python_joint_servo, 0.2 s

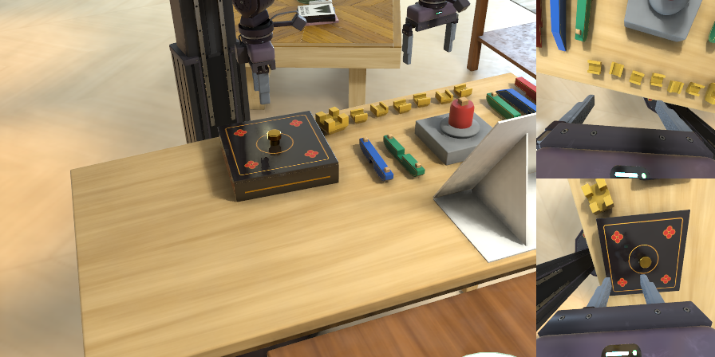R joints 89 3 -114 125 -70 -15 -46, 218 2 937, 0 0 -100, 97 -23 0, 52. L joints 82 114 -118 124 -58 -16 94, 204 449 903, 0 0 -100, 0 -100 0, 110. Torso joints 830. Base. Camera 1267 -450 1557, -74 32 -60, 44 90 -7
right.servo_j([1.559, 0.044, -1.997, 2.187, -1.222, -0.257, -0.805])
right.gripper.move(0.052)
left.servo_j([1.437, 1.991, -2.057, 2.156, -1.018, -0.274, 1.644])
left.gripper.move(0.110)
torso.move(0.830)
base.move(0.000, 0.000, 0.000)

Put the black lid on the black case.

finish()
